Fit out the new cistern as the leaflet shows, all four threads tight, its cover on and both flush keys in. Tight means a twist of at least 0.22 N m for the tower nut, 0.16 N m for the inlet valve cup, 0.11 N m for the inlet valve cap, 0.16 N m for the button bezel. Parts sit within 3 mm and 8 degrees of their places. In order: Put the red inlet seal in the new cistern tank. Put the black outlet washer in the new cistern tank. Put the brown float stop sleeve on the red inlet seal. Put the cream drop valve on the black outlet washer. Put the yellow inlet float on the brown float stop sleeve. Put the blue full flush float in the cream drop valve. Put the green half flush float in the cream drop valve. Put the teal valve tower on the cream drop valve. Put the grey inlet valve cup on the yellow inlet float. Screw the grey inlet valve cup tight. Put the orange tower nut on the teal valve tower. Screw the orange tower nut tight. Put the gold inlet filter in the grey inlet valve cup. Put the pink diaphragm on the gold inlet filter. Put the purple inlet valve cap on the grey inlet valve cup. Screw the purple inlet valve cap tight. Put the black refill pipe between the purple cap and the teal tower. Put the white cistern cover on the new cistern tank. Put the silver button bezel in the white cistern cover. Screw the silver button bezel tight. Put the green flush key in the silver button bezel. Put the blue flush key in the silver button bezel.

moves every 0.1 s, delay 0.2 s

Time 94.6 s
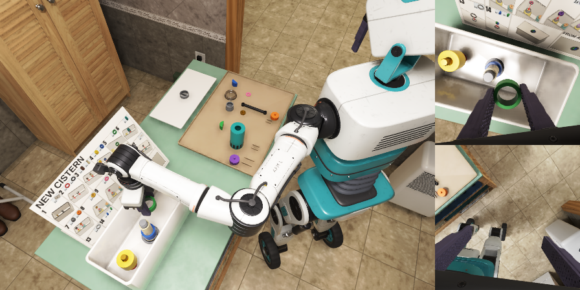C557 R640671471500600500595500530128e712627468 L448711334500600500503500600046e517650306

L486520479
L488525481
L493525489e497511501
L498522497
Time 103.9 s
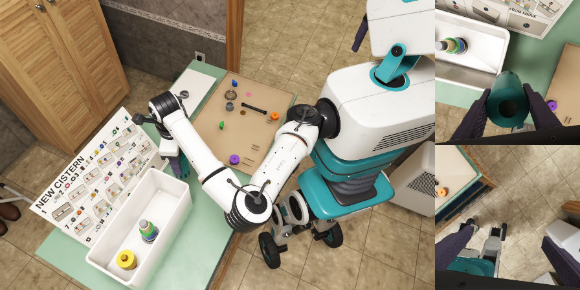C557 R640671471500600500595500530128e712627468 L467696358501600501504499600057e518646306

L466503460e498501501
L467504462
L473504469
L480503477
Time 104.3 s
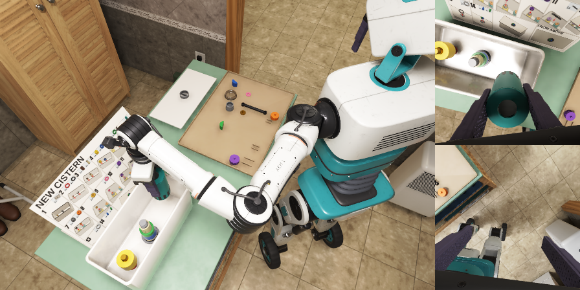C557 R640671471500600500595500530128e712627468 L453697340501600501504499600057e517647306

L489502488
hold
hold
hold
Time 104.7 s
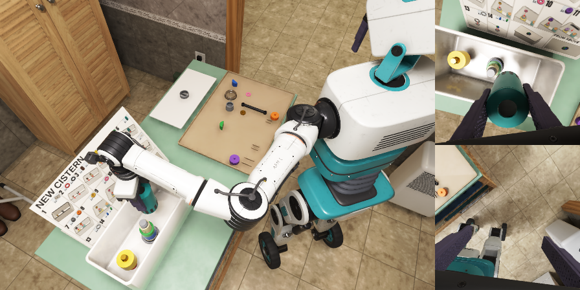C557 R640671471500600500595500530128e712627468 L447698334500600500504500600057e515646307

L495505491
L490512481
L488518478
L489523479
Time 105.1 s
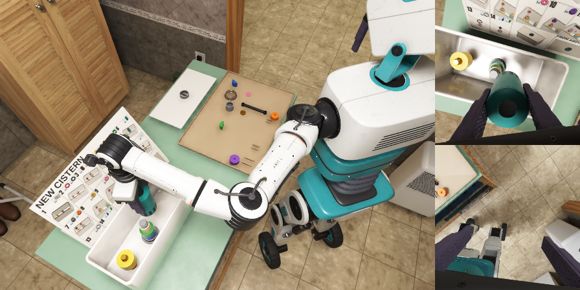C557 R640671471500600500595500530128e712627468 L445702328501600500504500600057e515647307

L493529487e499513499
L497533496e501514498
L499532500e502511498
L501528500e501512498
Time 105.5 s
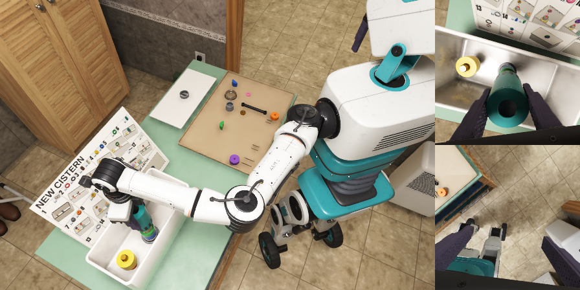C557 R640671471500600500595500530128e712627468 L442713324500600500504500600057e515652307

L501520500e503507498
L500514500e502504499
L500512500
L500513501
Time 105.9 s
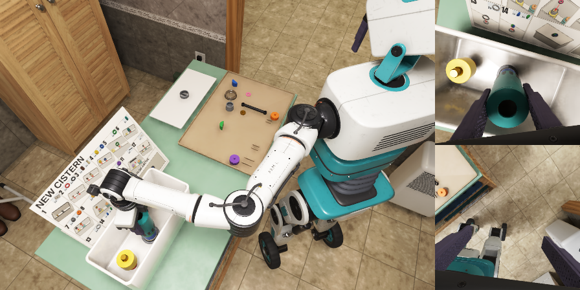C557 R640671471500600500595500530128e712627468 L442723324500600500504500600057e515655307

L500519500
L500523500
L500520500
L500514501
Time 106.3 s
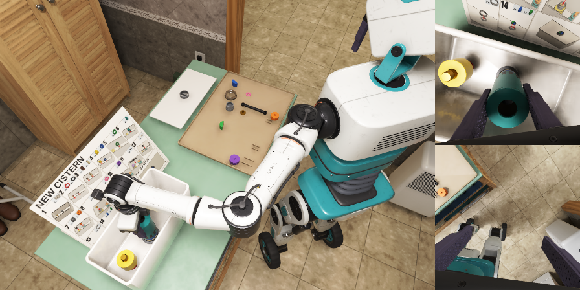C557 R640671471500600500595500530128e712627468 L442732324501600500504500600057e515658307

L500511500
L500510500
L500510500e501507500
L500509500
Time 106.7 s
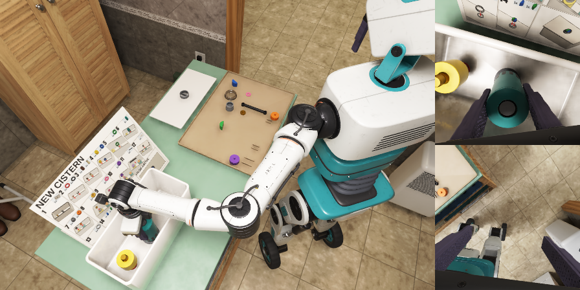C557 R640671471500600500595500530128e712627468 L442737324500600500504500600057e514659307

L500505499
hold
hold
L500503499
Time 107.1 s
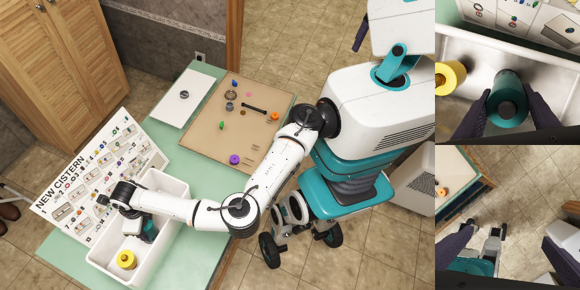C557 R640671471500600500595500530128e712627468 L442739324500600500504500600057e514661307

L500502499
L500501497
L500501496
L501501497
L502501498
L502501500
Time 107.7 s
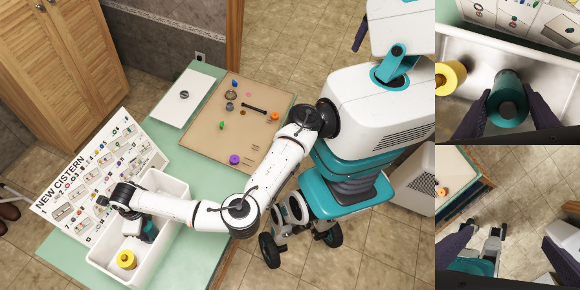C557 R640671471500600500595500530128e712627468 L442739324500600500504500600057e514661307

L501500502
L500500502
L499499502
L498499501
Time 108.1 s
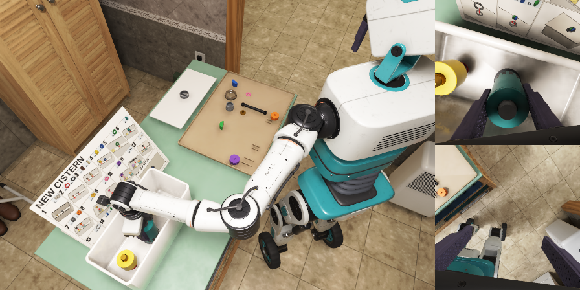C557 R640671471500600500595500530128e712627468 L442739324500600500504500600057e514660307

L497500499
L498500498
L499500497
L500500497
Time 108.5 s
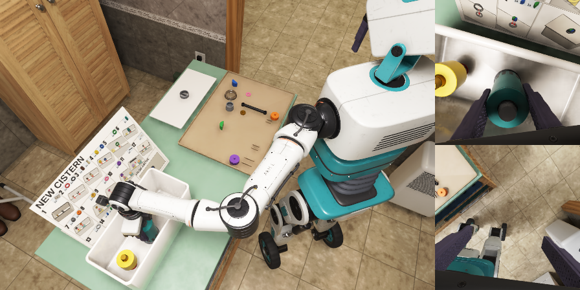C557 R640671471500600500595500530128e712627468 L442739324500600500504500600057e514660307

L501500497
L501500499
L501501500
L501502500
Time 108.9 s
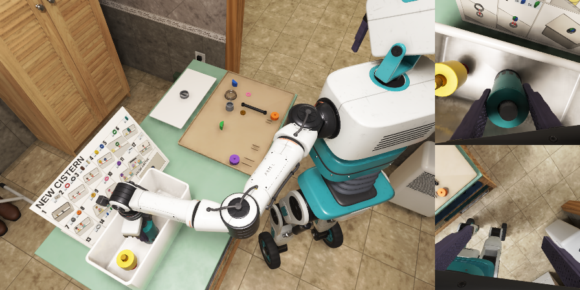C557 R640671471500600500595500530128e712627468 L442739324500600500504500600057e514660307

L500503500
hold
hold
L500501500500500500515
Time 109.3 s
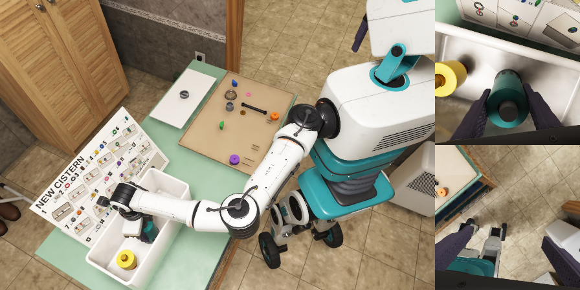C557 R640671471500600500595500530128e712627468 L442740324500600500504500600057e514661307

L500501500500500500513
hold
hold
L500497501
L500486501
